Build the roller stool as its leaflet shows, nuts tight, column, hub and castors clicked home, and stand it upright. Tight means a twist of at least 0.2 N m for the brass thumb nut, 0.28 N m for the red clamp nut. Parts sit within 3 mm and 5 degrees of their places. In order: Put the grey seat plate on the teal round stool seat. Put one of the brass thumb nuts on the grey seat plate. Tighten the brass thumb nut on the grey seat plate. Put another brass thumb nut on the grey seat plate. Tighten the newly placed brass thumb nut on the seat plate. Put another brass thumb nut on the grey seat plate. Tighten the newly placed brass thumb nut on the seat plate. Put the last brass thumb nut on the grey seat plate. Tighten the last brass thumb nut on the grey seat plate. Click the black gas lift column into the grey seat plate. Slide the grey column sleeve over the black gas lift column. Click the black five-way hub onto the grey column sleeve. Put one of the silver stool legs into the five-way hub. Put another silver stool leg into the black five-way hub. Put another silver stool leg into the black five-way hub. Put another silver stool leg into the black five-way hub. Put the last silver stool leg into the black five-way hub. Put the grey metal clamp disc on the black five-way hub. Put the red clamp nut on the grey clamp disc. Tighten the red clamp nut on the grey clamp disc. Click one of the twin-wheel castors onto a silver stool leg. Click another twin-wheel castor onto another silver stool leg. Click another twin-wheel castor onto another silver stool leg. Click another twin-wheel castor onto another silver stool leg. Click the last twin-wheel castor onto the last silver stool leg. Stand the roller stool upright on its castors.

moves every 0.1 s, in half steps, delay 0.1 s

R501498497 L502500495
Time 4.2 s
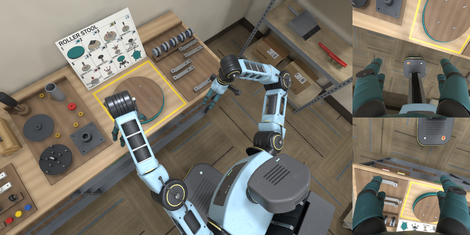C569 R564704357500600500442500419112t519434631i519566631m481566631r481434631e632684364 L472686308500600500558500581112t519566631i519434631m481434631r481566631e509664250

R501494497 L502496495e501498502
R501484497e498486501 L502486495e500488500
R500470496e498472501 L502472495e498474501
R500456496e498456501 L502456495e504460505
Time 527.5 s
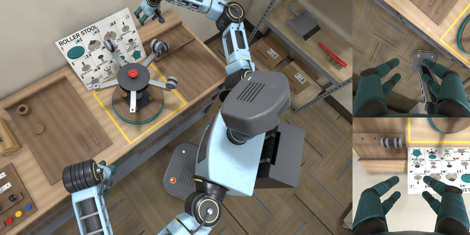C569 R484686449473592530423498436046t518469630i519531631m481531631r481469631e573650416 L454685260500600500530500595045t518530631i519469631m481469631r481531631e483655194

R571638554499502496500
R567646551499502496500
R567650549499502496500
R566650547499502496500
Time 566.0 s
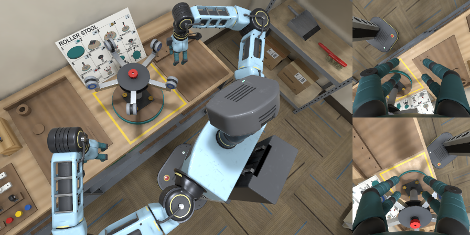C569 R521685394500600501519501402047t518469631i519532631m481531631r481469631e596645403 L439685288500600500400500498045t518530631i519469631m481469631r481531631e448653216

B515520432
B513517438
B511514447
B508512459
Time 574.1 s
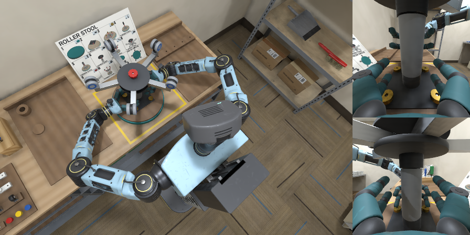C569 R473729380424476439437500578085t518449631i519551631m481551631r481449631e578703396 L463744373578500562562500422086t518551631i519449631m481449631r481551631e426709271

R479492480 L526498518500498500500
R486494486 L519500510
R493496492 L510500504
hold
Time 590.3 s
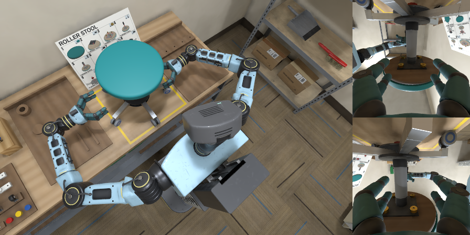C569 R501728392423524440562500421086t519449631i519551631m481551631r481449631e611700390 L427718347578500563437500578086t519551631i519449631m481449631r481551631e426712248

R618500520 L465502471
R604500517 L481500484
R588498515
R562500510
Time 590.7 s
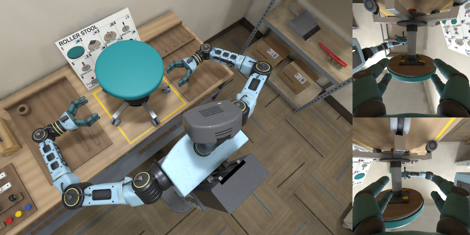C569 R521728395423523440562500421086t519449631i519551631m481551631r481449631e623697384 L419719341578500563437500578086t519551631i519449631m481449631r481551631e426712248

R542500507
R522500502
R511498500
hold
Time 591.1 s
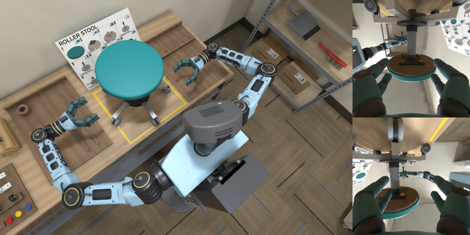C569 R529728397424523439562500422086t519449631i519551631m481551631r481449631e626696381 L419719341578500563437500578086t519551631i519449631m481449631r481551631e426712248

hold
hold
hold
hold
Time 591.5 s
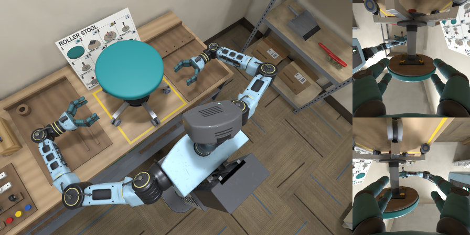C569 R530728397424523439562500422086t519449631i519551631m481551631r481449631e626696381 L419719341578500563437500578086t519551631i519449631m481449631r481551631e426712248

hold
hold
hold
hold
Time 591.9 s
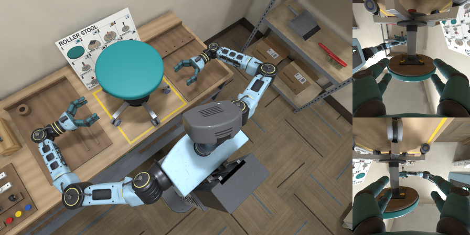C569 R530728397424523439562500422086t519449631i519551631m481551631r481449631e626696381 L419719341578500563437500578086t519551631i519449631m481449631r481551631e426712248

done
